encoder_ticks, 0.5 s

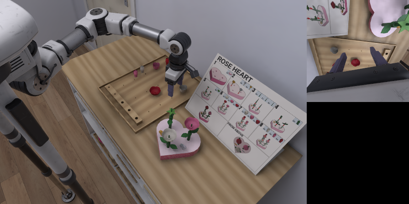R joints -7 93 88 99 87 92 -2, 623 -353 160, 0 -1 -100, -100 0 0, 72. Torso joints 690. Base. Camera 3 -637 858, 55 35 -76, 54 -84 0
1968,3104,3045,3174,3033,3090,2026,72,690,0,0,2048

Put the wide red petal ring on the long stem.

1815,3055,3116,3249,3102,3032,2065,72,690,0,0,2048
